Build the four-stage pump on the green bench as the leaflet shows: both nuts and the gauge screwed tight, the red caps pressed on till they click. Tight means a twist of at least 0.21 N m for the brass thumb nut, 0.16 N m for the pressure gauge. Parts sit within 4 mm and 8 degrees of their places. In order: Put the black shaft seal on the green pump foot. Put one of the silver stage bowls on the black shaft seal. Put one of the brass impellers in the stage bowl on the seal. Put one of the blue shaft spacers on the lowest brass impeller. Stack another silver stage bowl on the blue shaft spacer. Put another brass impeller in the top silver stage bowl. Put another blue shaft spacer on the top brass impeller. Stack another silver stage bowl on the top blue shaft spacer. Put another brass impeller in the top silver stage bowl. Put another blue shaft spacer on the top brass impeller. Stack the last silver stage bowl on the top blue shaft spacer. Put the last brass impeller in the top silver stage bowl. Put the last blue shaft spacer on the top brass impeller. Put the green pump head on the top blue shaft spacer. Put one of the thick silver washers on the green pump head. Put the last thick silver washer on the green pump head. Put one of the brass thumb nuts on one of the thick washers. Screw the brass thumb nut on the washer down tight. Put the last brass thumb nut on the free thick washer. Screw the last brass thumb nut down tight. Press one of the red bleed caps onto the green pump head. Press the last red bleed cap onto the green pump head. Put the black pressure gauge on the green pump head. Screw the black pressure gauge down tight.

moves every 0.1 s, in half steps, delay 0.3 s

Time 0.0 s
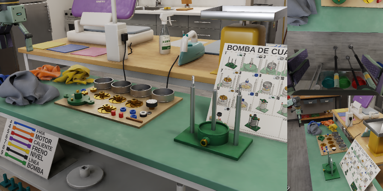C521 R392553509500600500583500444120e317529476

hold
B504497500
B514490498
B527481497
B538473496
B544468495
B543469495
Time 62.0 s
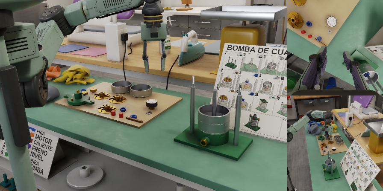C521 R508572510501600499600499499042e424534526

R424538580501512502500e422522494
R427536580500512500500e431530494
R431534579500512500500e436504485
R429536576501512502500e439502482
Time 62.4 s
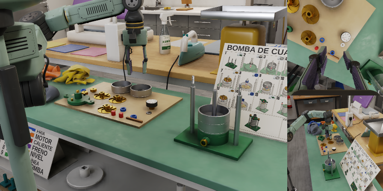C521 R492580527501600500599499490042e405538526

R427536572501512502500e444516485
R427536575500512500500
R426534579500512500500
R427536578501512502500
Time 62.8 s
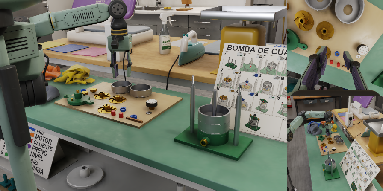C521 R478587542500600500598500482042e391541524

R430540578501512502500
R441542566501510502500
R454544548501508502500
R474544525
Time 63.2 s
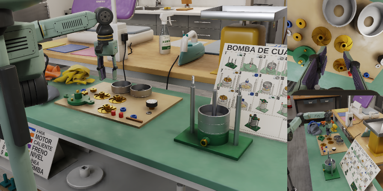C521 R460595560500600500596500471042e381548521

R489546509
R499530498502500499500
hold
hold
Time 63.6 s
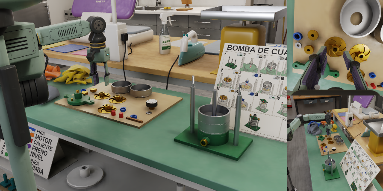C521 R451605569500600499594500467042e377553520

hold
R502518499
R500534497
R502536499
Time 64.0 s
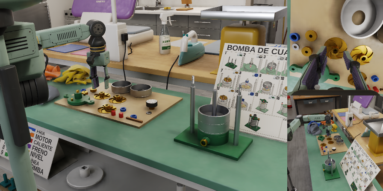C521 R451608569500600500594500467042e376555520

R502524499
R502512499
hold
hold
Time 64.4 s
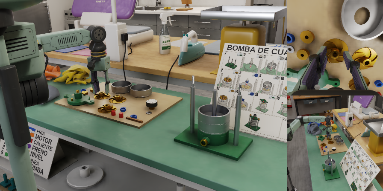C521 R451613569500600500594500467042e375558520

R500500500500500500473
hold
hold
hold
hold
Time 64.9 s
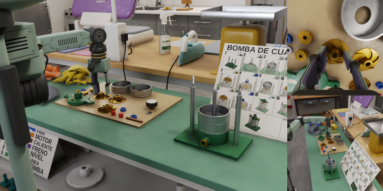C521 R452615568500600500594500467042e375559520

hold
hold
hold
hold
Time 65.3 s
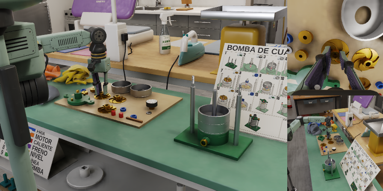C521 R452615568500600500594500467021e375559520

hold
R502476499
R503452497
R502440499
R500446503
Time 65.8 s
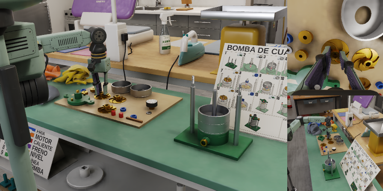C521 R452614568500600500594500467021e375559520

R500468503
hold
hold
hold
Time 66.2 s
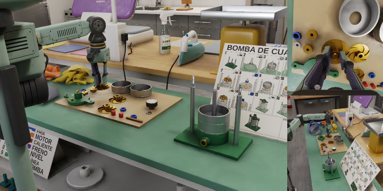C521 R452603568500600500594500467021e376553520

R509474492
R520452480500502500500
R541448456500504500500
R562456435500506500500
R571462427500508500500
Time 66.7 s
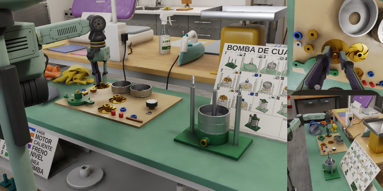C521 R453601568501600500594499467021e377552520

R570464428498506501500
R570466425498506501500
R570466422500506500500
R572462421499508498500
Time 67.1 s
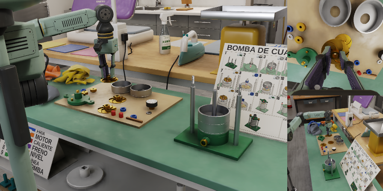C521 R464591556500600501593500463021e382546521

R570458422499508498500
R574460421499506498500
R576466420500506500500
R579468423500506500500
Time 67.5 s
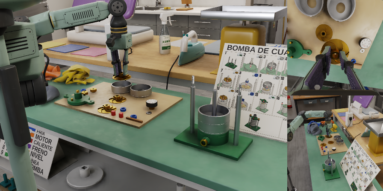C521 R479584540500600501591501459021e392540524

R578466426499506498500
R576464425499506498500
R573464425500506500500
R574462424500508500500
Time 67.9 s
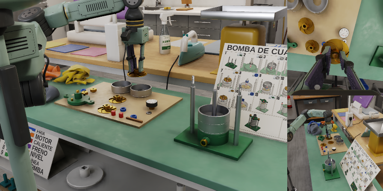C521 R496576523500600501589501454021e407533525

R574462424499508498500
R571464427499506498500e580470473
R573466425499506498500e580470467
R573472422500506497500e586482467
